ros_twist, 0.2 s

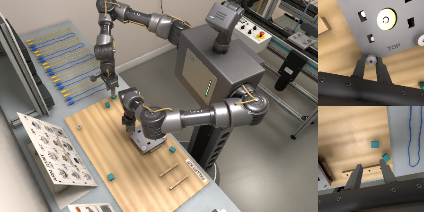R 420 -353 157, 0 0 -100, 14 -99 0, 42. L 412 -111 79, 0 0 -100, 46 89 0, 24. Base. Camera 715 571 1250, -35 -51 -79, -87 49 7

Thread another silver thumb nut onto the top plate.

right_twist: {linear: {x: 0.000, y: 0.000, z: 0.000}, angular: {x: 0.00, y: 0.00, z: 0.00}}
right_gripper: {position: 0.042}
left_twist: {linear: {x: 0.001, y: 0.000, z: -0.027}, angular: {x: 0.00, y: 0.00, z: 0.00}}
left_gripper: {position: 0.000}
cmd_vel: {linear: {x: 0.000, y: 0.000}, angular: {z: 0.00}}
